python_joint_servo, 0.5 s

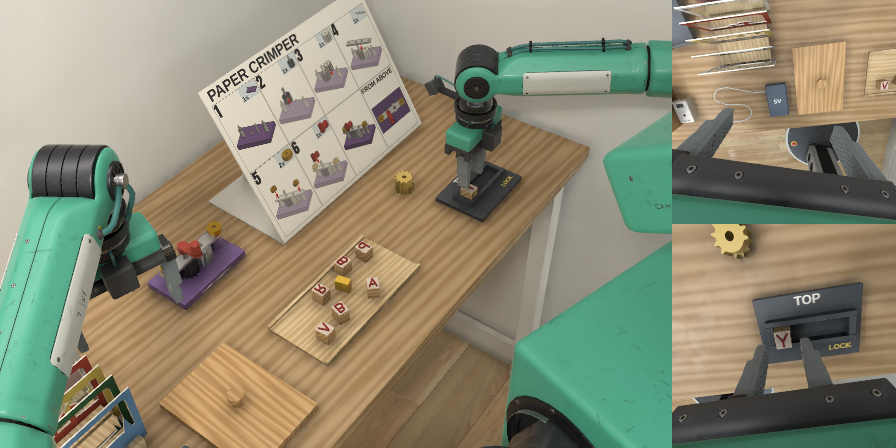R joints 85 43 -91 89 86 -85 27, 651 -259 70, 0 0 -100, 32 -95 0, 36. L joints 113 67 -93 106 -76 105 -140, 519 398 296, 0 0 -100, 0 -100 0, 110. Torso joints 581. Camera -141 503 1013, 62 -37 -70, -57 -82 -6
right.servo_j([1.482, 0.753, -1.593, 1.546, 1.504, -1.482, 0.476])
right.gripper.move(0.036)
left.servo_j([1.965, 1.177, -1.618, 1.847, -1.335, 1.831, -2.444])
left.gripper.move(0.110)
torso.move(0.581)

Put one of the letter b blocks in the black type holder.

right.servo_j([1.544, 0.690, -1.580, 1.600, 1.546, -1.540, 0.360])
left.servo_j([1.967, 1.176, -1.617, 1.845, -1.334, 1.833, -2.444])
torso.move(0.580)
